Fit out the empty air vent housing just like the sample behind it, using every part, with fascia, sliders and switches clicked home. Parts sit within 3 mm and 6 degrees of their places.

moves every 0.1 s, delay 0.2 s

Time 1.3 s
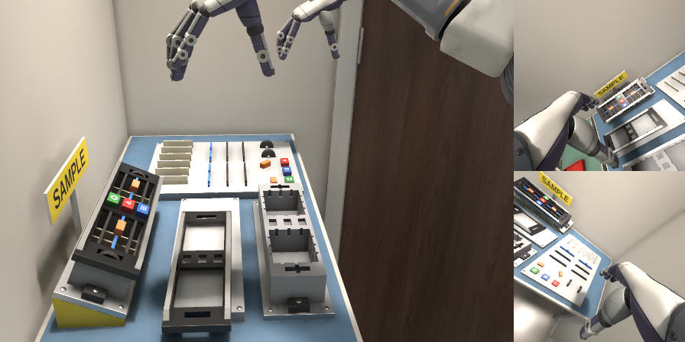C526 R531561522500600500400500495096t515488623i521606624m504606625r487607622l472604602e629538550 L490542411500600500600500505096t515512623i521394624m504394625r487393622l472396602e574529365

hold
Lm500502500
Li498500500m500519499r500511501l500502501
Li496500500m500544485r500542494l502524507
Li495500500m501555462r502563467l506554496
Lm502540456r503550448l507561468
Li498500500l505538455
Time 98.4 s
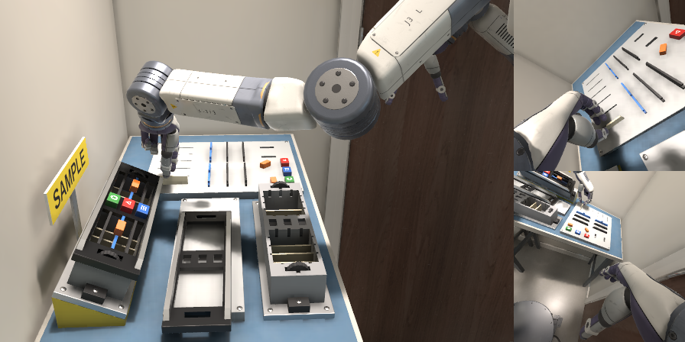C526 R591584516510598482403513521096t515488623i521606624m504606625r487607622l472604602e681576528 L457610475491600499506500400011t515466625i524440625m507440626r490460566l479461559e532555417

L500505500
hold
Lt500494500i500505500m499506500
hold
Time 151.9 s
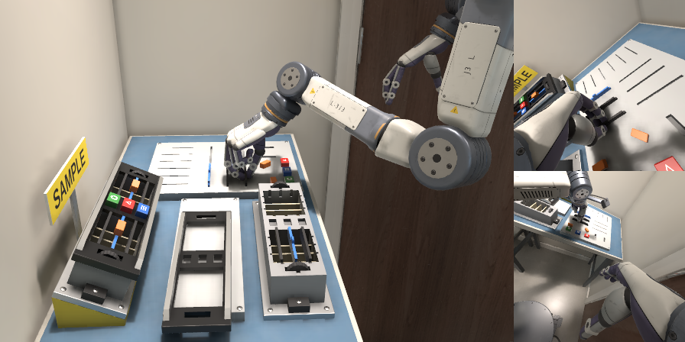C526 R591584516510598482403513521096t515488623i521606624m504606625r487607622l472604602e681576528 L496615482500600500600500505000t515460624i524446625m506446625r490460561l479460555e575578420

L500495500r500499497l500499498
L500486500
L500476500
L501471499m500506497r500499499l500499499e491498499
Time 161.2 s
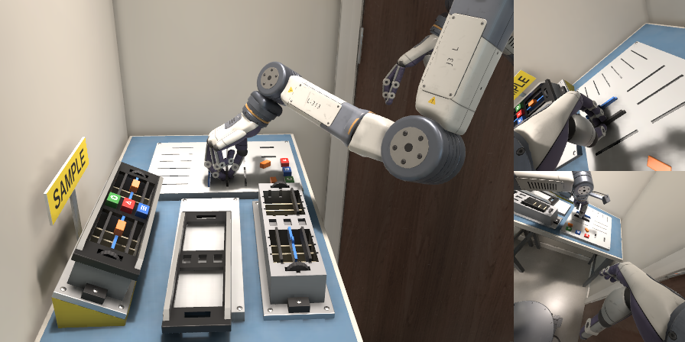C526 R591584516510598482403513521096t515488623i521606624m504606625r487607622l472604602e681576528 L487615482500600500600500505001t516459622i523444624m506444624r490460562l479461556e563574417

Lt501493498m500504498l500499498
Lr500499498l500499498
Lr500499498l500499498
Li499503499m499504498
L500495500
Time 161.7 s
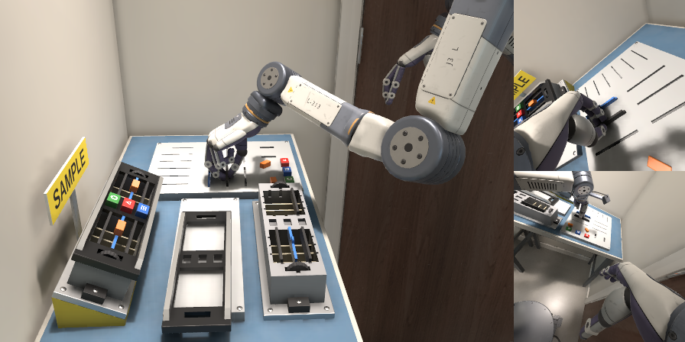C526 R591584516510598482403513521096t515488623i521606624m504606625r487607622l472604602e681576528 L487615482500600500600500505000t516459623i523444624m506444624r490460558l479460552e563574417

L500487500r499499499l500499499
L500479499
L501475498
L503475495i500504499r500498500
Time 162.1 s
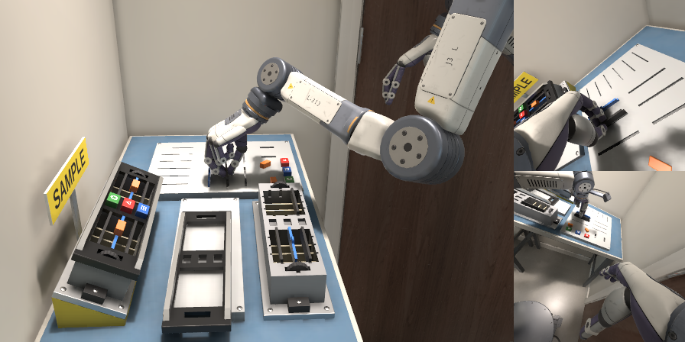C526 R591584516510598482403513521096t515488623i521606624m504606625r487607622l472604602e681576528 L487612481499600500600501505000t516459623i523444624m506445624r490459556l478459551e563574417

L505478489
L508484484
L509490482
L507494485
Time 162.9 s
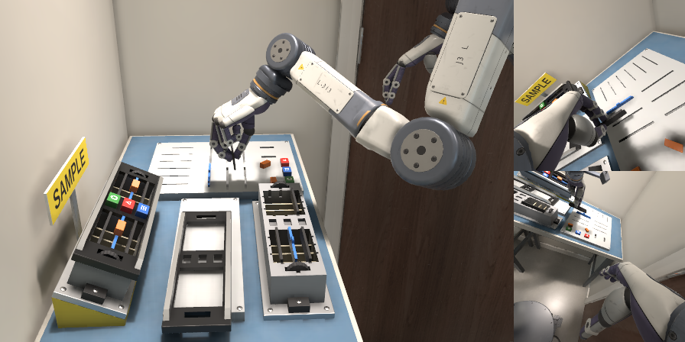C526 R591584516509598482403513521096t515488623i521606624m504606625r487607622l472604602e681576528 L490600474499600500600501506000t516459623i523444625m506445624r490457556l478458551e565572410

L504499492
L508499483e508496482
L513498474
L516498467
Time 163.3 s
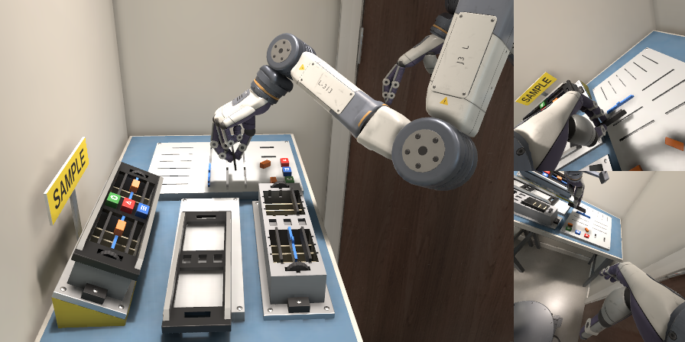C526 R591584516510598482403513521096t515488623i521606624m504606625r487607622l472604602e681576528 L491600472500600500600500506000t516459623i523444625m506445624r490457556l478458551e565572410

L519497461
L521497457
L522497454500500501500
L522497455e537479462
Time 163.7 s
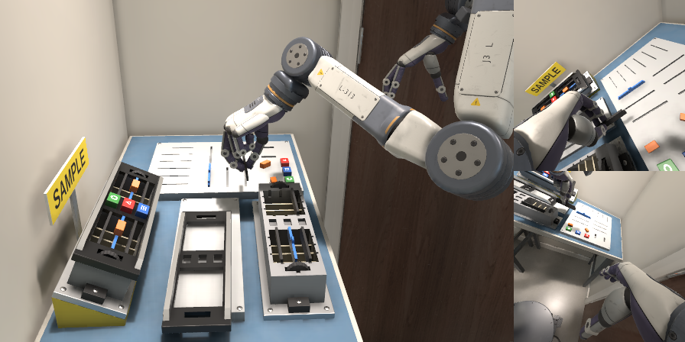C526 R591584516510598481403513521096t515488623i521606624m504606625r487607622l472604602e681576528 L498599458499600500600501505000t516459623i523444625m506445624r490457556l478458551e573570398

L521498458e534477465
L518500464
L513506475
L508511484
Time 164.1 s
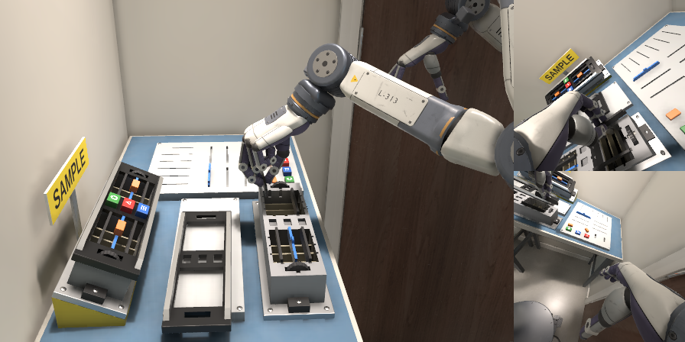C526 R591584516509598482403513521096t515488623i521606624m504606625r487607622l472604602e681576528 L506598441498600500600502505000t516459623i523444625m506445624r490457556l478458551e587562383

L503510493
hold
hold
hold
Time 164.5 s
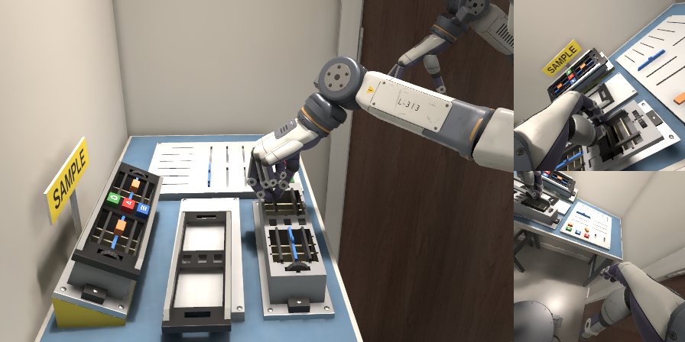C526 R591584516510598482403513521096t515488623i521606624m504606625r487607622l472604602e681576528 L509601435499600500600501505000t516459623i523444625m506445624r490457556l478458551e595558379

hold
Lt500493498i499505498m500504499r500500499
hold
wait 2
L501501500503502504500t500491497m500504498
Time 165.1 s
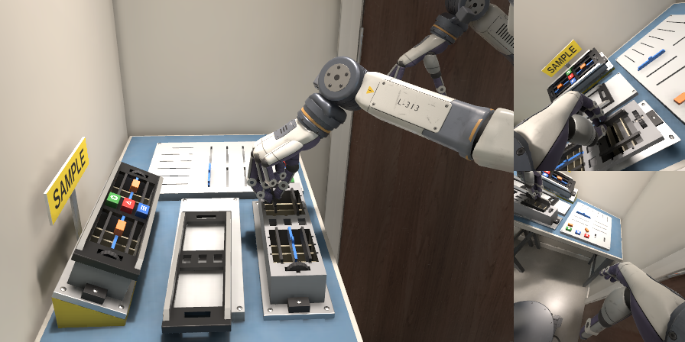C526 R591584516510598482403513521096t515488623i521606624m504606625r487607622l472604602e681576528 L509602435499600500600501505000t516460623i523445624m506445624r490457556l478458551e595558379

L501501500506503507500
L502501499506503506500
L501501499504501503500
L500502499
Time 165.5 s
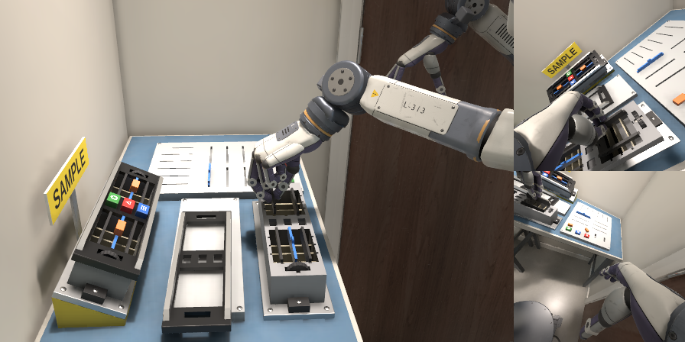C526 R591584516510598482403513521096t515488623i521606624m504606625r487607622l472604602e681576528 L509602436494600504600506503000t515459623i523445624m506445624r490457556l478458551e598557378

L499503499
L500503499
L500503498
L501503499499500500500
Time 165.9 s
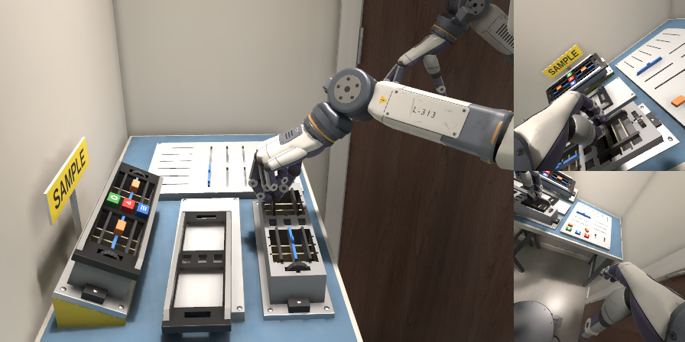C526 R591584516510598482403513521096t515488623i521606624m504606625r487607622l472604602e681576528 L509602435492599507600508503000t515459623i523445624m506445624r490457556l478458551e601556378

L500502500498500500500
L500502502496500500500
L499502502496500500500
L500501502497500500500
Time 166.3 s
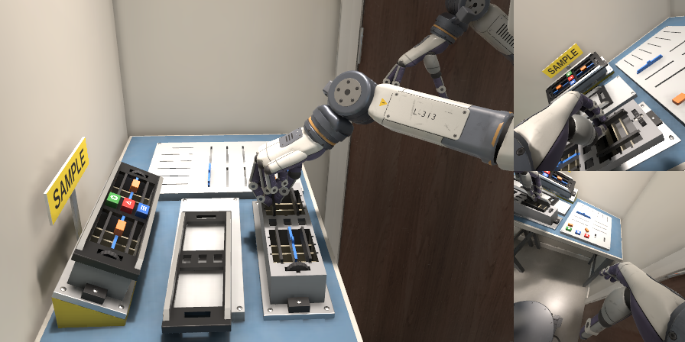C526 R591584516510598482403513521096t515488623i521606624m504606625r487607622l472604602e681576528 L509603435492599506600508503000t515459623i523445624m506445624r490457556l478458551e601557378

hold
L500500500
hold
hold
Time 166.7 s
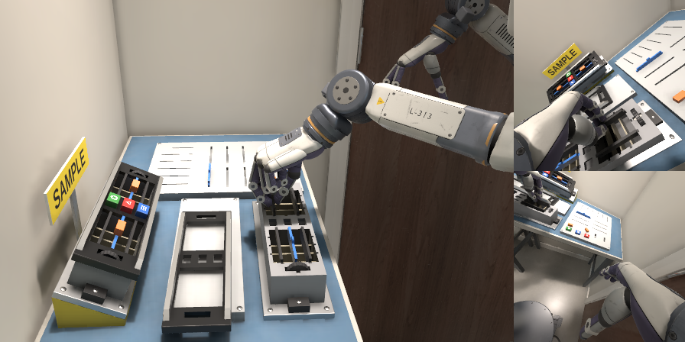C526 R591584516510598482403513521096t515488623i521606624m504606625r487607622l472604602e681576528 L509604435492600502600508502000t515459623i523445624m506445624r490457556l478458551e600558379

hold
L500501500
L500502500t501494498i499504499
Lt500498500i500501500m500501500
L500501500t500501500i500499500m500499500
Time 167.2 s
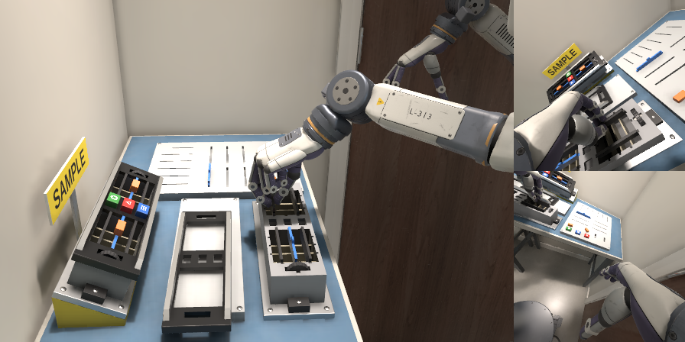C526 R591584516510598482403513521096t515488623i521606624m504606625r487607622l472604602e681576528 L509604435492600502600508502000t515459623i523445624m506445624r490457556l478458551e600558379

Lt500502500i500498500m500498500
hold
hold
Lt500501500i500501500m500499500r500501501l500501501
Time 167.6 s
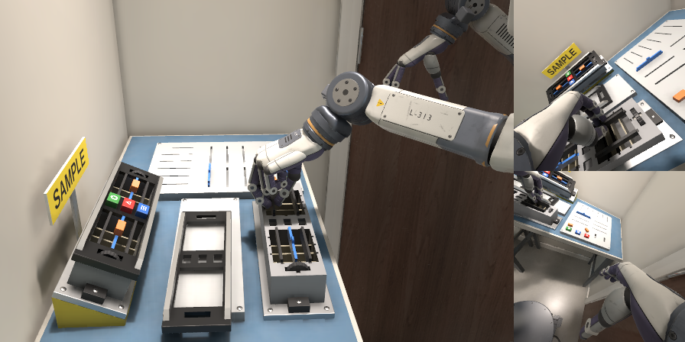C526 R591584516510598482403513521096t515488623i521606624m504606625r487607622l472604602e681576528 L509605435492600502600508502003t516462624i523443625m506443625r490457556l478458551e600558379

Lt500502500i500499500m500498500r500501502
Lt500503501m500498501r500502506l500501504
Lr500501504l501501504
Lt500502501i500499501l501501506
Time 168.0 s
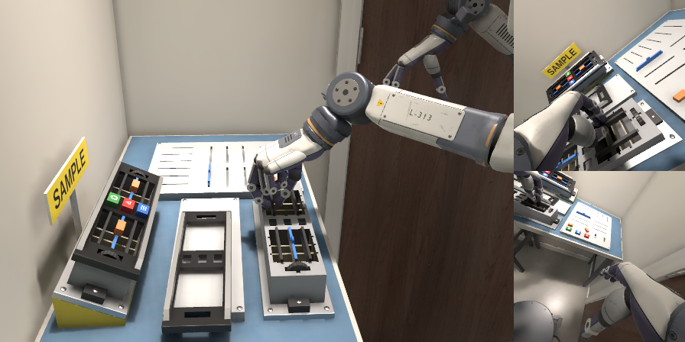C526 R591584516510598482403513521096t515488623i521606624m504606625r487607622l472604602e681576528 L509605435492600502600508502006t515463624i523442625m506442625r490458557l478459552e600558379

Lr500502503
Lr500502503l500501504
Lr500501503l500500502
Li501499500
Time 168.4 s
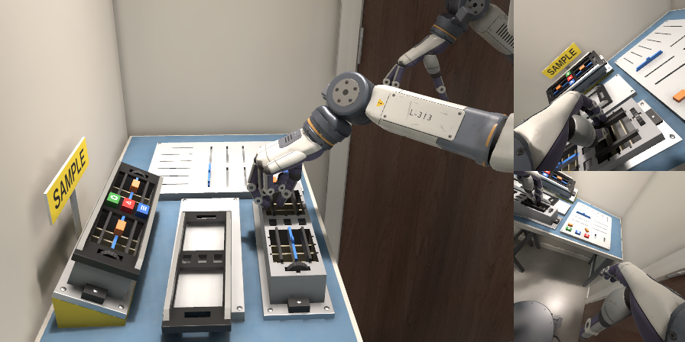C526 R591584516510598482403513521096t515488623i521606624m504606625r487607622l472604602e681576528 L509605435492600502600508502010t515466625i523441626m506441625r490460562l479461558e600558379

Lr500499501
L499496501r500499501
L498487504r500499501
L492484512500500499500r500500501
L484490523e469512511
